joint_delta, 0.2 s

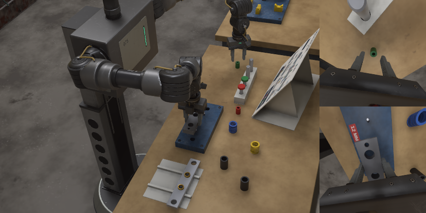R joints 98 4 -110 115 -69 0 -75, 400 -45 92, -1 -1 -100, 100 9 -1, 48. L joints 103 70 -124 110 -68 -3 73, 406 492 59, 0 0 -100, -82 -57 0, 46. Torso joints 793. Base. Camera 967 -1171 1304, -41 63 -66, 88 47 -10

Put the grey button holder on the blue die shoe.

R488436505430500509501490 L500500500502500499501500 B500500500
